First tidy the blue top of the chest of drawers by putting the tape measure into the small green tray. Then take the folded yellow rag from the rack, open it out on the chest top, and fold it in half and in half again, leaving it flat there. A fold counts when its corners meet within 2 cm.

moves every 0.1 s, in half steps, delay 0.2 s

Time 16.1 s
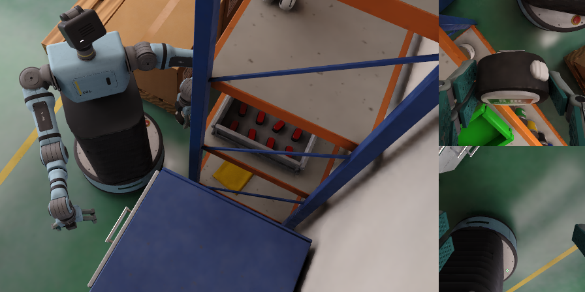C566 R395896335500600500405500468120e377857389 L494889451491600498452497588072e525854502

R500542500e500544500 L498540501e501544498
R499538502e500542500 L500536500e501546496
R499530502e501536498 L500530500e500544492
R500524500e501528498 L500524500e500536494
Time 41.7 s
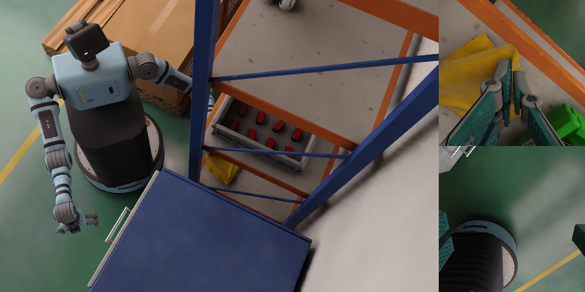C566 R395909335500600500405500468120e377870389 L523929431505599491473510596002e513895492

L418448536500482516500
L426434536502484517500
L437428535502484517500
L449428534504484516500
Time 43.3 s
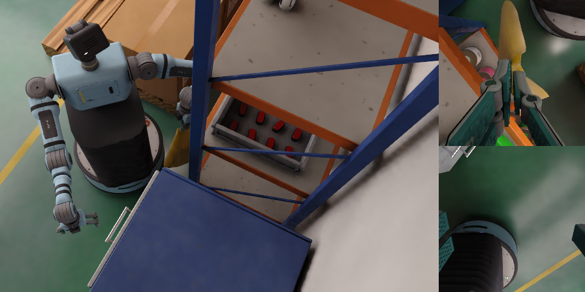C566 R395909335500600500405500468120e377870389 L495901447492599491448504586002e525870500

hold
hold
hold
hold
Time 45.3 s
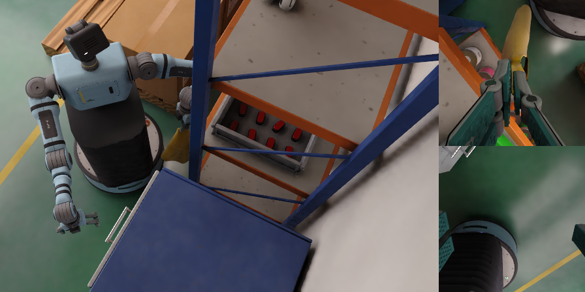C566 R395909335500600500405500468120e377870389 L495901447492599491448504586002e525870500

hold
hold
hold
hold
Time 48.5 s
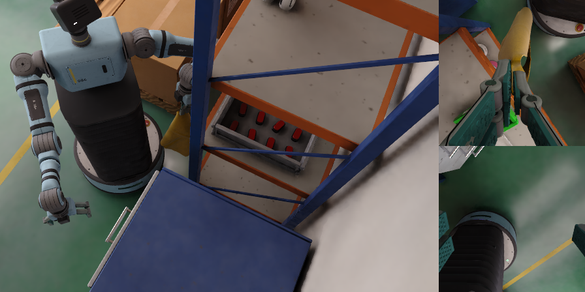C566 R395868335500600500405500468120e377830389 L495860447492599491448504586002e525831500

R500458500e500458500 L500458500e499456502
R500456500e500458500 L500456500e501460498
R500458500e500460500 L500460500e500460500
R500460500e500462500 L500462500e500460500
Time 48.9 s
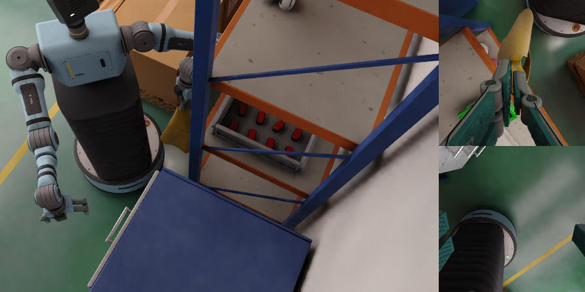C566 R395858335500600500405500468120e377820389 L495851447492599491448503586002e525821499

R499460502e500460500 L500460500e500460500
R499460502e500460500 L498458499e500458500
R498458499e500456500 L498456499e500456500
R498454499e500454500 L500454500e500454500
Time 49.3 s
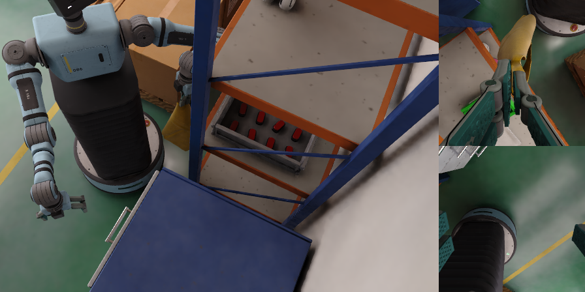C566 R395850335500600500405500468120e377812389 L495843447492599491448504586002e525813499

R500452500e500454500 L500452500e500454500
R500454500e500454500 L500454500e500456500
R500456500e500454500 L500456500e500456500
R500454500e500454500 L500454500e499452502
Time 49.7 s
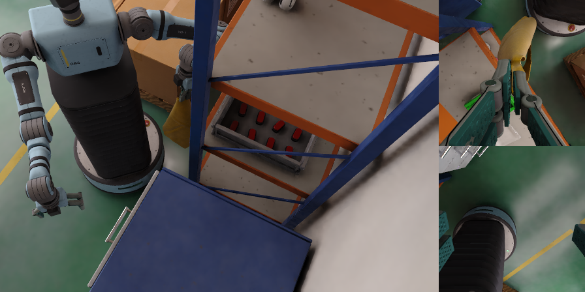C566 R395840335500600500405500468120e377803389 L495833447492599491448504586002e525804499

R500454500e500454500 L500454500e499452502
R500454500e500454500 L498454499e500454500
R500452500e500454500 L498452499e500454500
R499452502e500454500 L500452500e500452500
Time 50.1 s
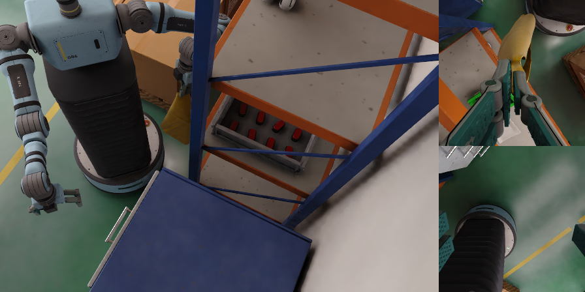C566 R395831335500600500405500468120e377793389 L495824447492599491448504586002e525794499

R500450500e500452500 L500450500e500450500
R500454500e500452500 L499452502e499450502
R500456500e500456500 L499456502e501452502
R498460499e500460500 L500460500e499456502
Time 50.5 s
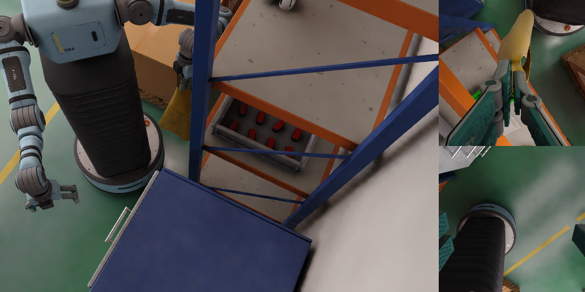C566 R395821335500600500405500468120e377783389 L495814447492599491448504586002e525784499

R498464499e499462502 L500466500e500456506
R500472500e499468502 L498472499e500458508
R499482502e499478502 L498480499e502472507
R499488502 L500486500e499484502
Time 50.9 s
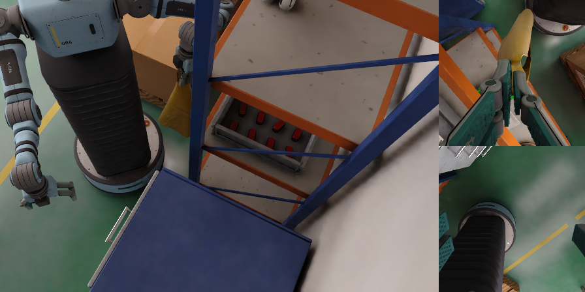C566 R395813335500600500405500468120e377775389 L495807447492599491448503586002e525775501

hold
hold
L500498500
hold
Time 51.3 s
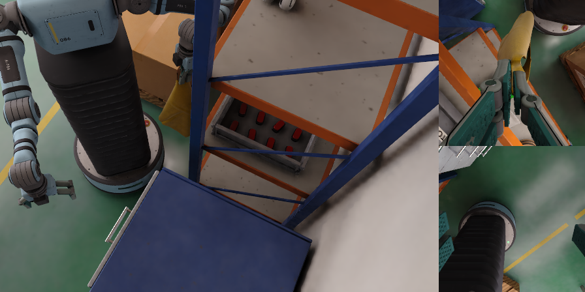C566 R395812335500600500405500468120e377774389 L495805447492599491448504586002e525773501

hold
hold
hold
hold
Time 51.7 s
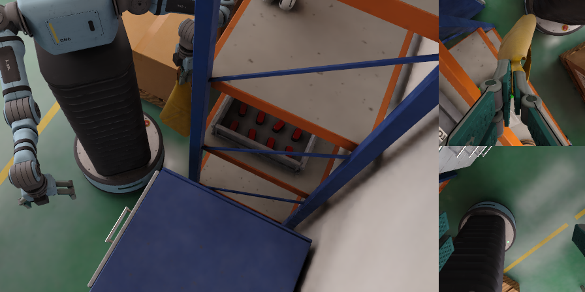C566 R395812335500600500405500468120e377774389 L495805447492599491448504586002e525773501

hold
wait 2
R504500501502506494496 L492494483493504502500
R508502502504514486487 L483490464484508506500
R511504505506524477500 L471484440471514507500
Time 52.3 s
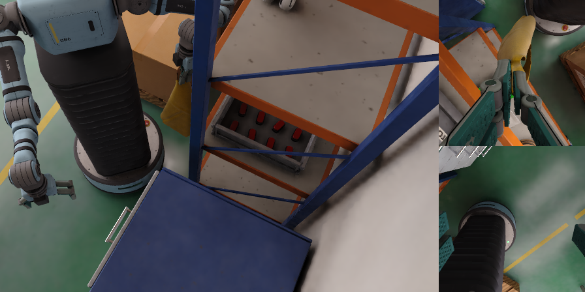C566 R395812335500600500405500468120e376774389 L494805447492599491449504586002e524775499

R513504506508532469486 L461476421462518509500
R514502508513534466500 L455468413458520509500
R514500510515534467489 L452462410458520509500
R515498514518534465500 L451458412459520507500
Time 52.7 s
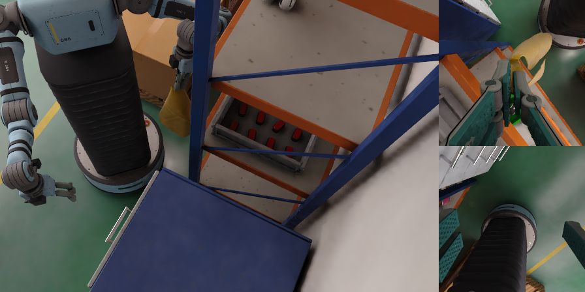C566 R398813336517598503403518486098e371777389 L489801434485595472457519589002e521785489

R515496514520534466488 L452456417459520506500
R513494514521534466500 L451452420459518506500
R512492516523532467488 L452448425461516506500
R512488516523532467500 L451444427461516506500
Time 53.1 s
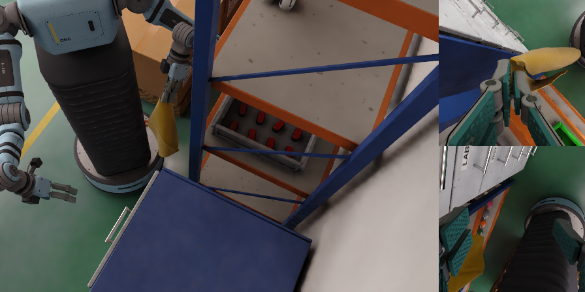C566 R401812338538592507408538510082e366782389 L480794419475585453468538587002e515793476

R510486515525532467488 L451442427464516505500
R508486517527532468500 L455440430464516503500
R508484517529532469488 L454436432464514503500
R506480516529530469500 L454434434465512501500
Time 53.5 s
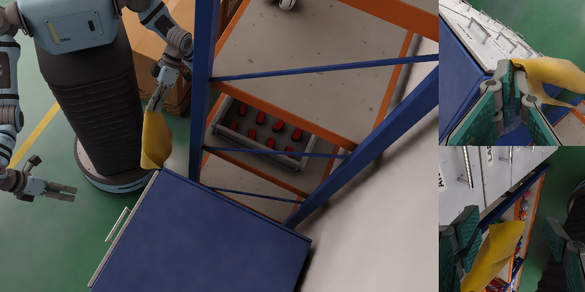C566 R404810341559580509423553537062e359787391 L471783404466570437476558578002e505798459

R506478516529528469488 L456434434467512499500
R505476518532528467500 L458432435469512498500
R504476516534526468500 L460432433470510496500
R500476515533524470500 L464434434471506494500
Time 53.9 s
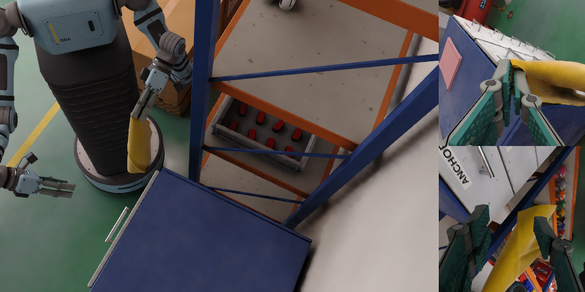C566 R405806345579562507450557565040e349796396 L460768388457553427484575564002e488796440

R500474515533524470500 L466434433473504493500
R500470516535524470500 L471432432474502489500
R498468516536522468500 L473432431475500485500
R496468515536522468500 L476434429476498481500
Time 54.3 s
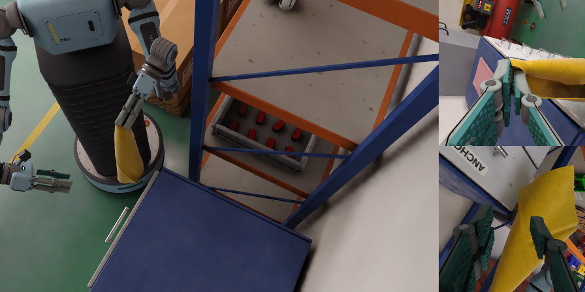C566 R406800348590543503474547584040e342801400 L453755374454542422491586550002e475789429

R496468514537520469500 L479436430477494479500
R496468514537518469500 L485438432477490479500
R492468512537518469500 L493442434479486478500
R492466514537516469500 L501452442481484478500
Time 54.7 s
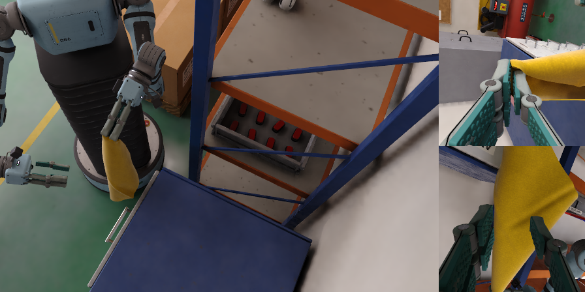C566 R405795350597525498494530595040e337805405 L448743361458536417502592539002e466781423

R492468514534514472500 L506460454483484479500
R495480511522508481500 L510468463486486482500
R498492506509502490500 L513472468490488485500
L510482478492490490500
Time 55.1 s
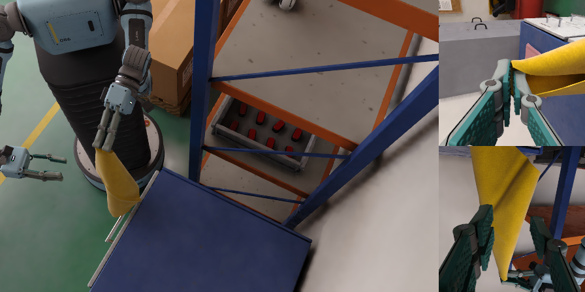C566 R403787353599506489511502599040e330808412 L448733347472531409515595528002e457771419

L508490486494492492500
R501500498500500500500 L505496495
R500500500
hold
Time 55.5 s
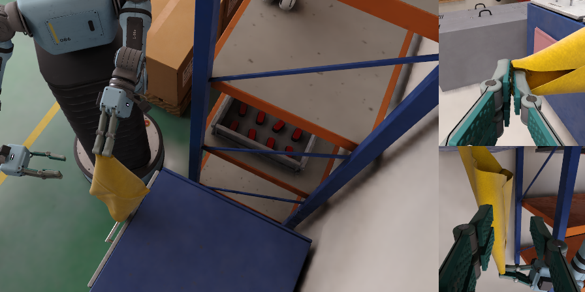C566 R403787353599503489511500599040e330809412 L449730343479529407520595525002e455769418

hold
hold
hold
hold
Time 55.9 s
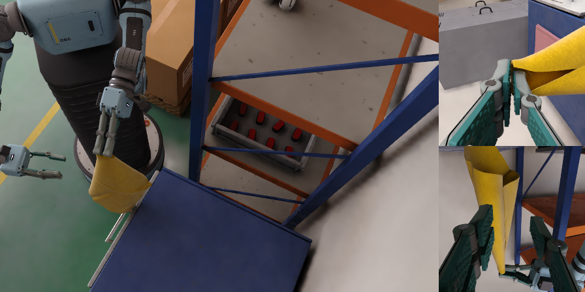C566 R403787353599503489511500599040e330809413 L449729343479529406520595525002e455769419

hold
hold
hold
hold
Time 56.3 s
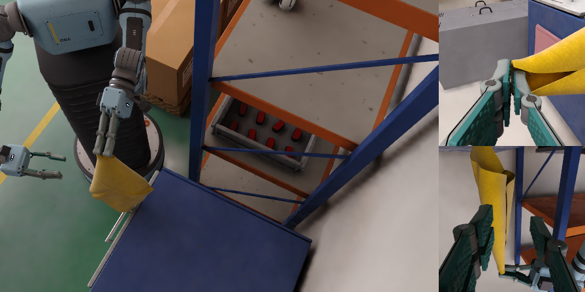C566 R403787353599503489511500599040e330809413 L449729343479529406520595525002e455769418

hold
hold
hold
hold
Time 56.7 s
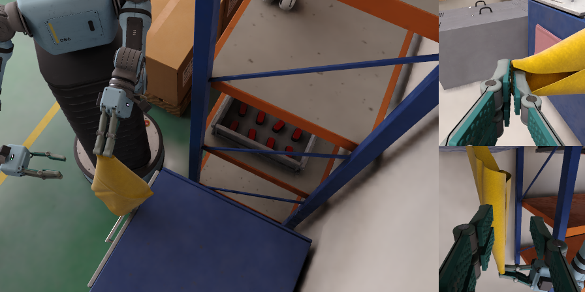C566 R403787353599503489511500599040e330809413 L449729343479529406520595525002e455769419

hold
hold
hold
hold
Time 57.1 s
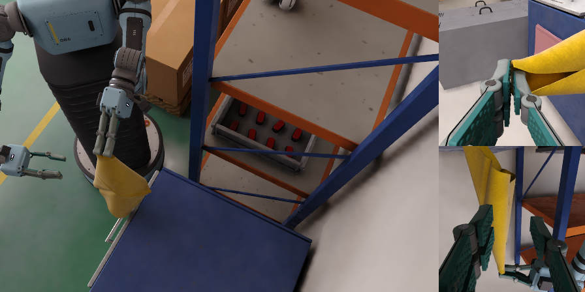C566 R403787353599503489511500599040e330809413 L449729343479529406520595525002e455769419

hold
hold
hold
hold
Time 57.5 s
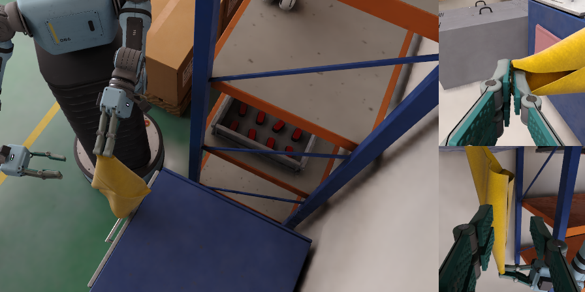C566 R403787353599503489511500599040e330809413 L449729343479529406520595525002e455769419

hold
hold
hold
hold
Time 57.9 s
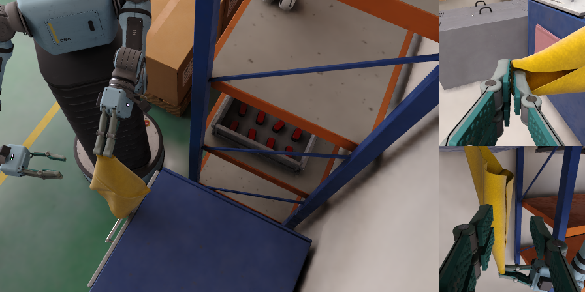C566 R403787353599503489511500599040e330809413 L449729343479529406520595525002e455769419

hold
hold
hold
hold
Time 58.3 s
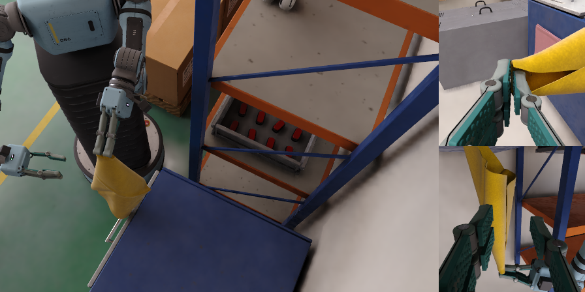C566 R403787353599503489511500599040e330809413 L449729343479529406520595525002e455769419

hold
hold
hold
hold
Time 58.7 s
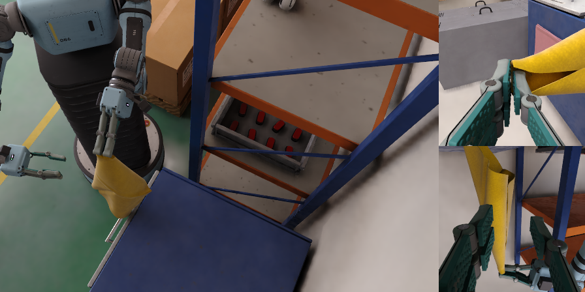C566 R403787353599503489511500599040e330809413 L449729343479529406520595525002e455769419

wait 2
R527500509501508498500
R552500516499516496496
R565500522499520496500
R561500521499518496500
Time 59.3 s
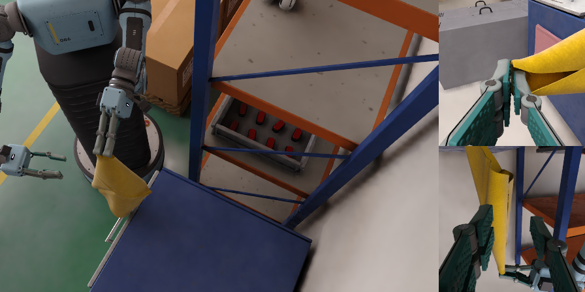C566 R407787354599503486514500599040e333812415 L449729343480529406520595525002e455769418

R538498514499512496500
hold
hold
hold
